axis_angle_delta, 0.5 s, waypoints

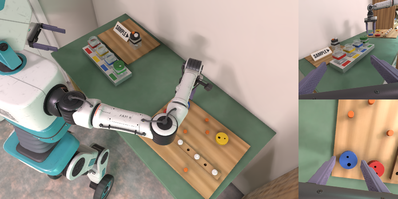R 409 -545 46, 0 0 -100, -94 35 0, 73. L 444 202 118, 33 -92 -21, -94 -33 0, 128. Base. Camera -199 -640 996, 48 23 -84, 43 -90 0

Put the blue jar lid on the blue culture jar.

right position: 0.0 0.0 -0.7; rotation: -0.26 -0.57 -0.78 0.1; gripper: 7.0
left position: 0.0 0.0 0.0
base: 0.0 0.0 0.0
